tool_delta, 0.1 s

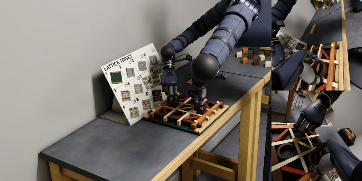R 133 792 1741, -1 100 -2, -3 -2 -100, 54, tips 15 12 125, 24 80 126, 6 81 125, -10 42 59, -22 41 53. L 250 795 1655, 0 100 2, 3 2 -100, 54, tips 15 -12 125, 24 -81 126, 6 -80 125, -10 -42 59, -22 -40 53. Base. Camera 866, -2 39 92, 100 6 0

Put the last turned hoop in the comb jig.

R500500505500500500485t500506500i499495499m500498499r500500500l500500500 L500500504500499500485t500492499i500503500m500504500r500500499l501500501 B500500500
